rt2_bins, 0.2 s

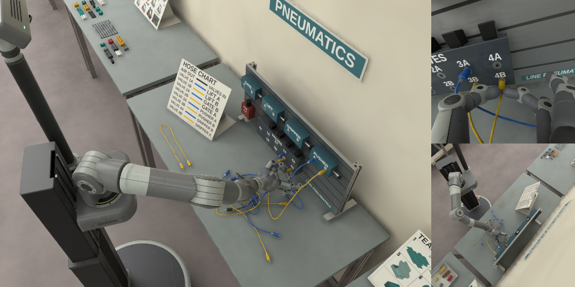R 828 93 86, 89 34 -29, 27 -93 -26, 5, tips 0 -18 159, 30 94 176, 0 11 161, -30 94 176. Base. Camera 299 -835 1515, 14 63 -76, 97 -24 -2

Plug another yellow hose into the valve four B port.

0 131 129 128 129 125 128 255 128 128 128 128 128 128 128 128 128 128 128 128 128 128 128
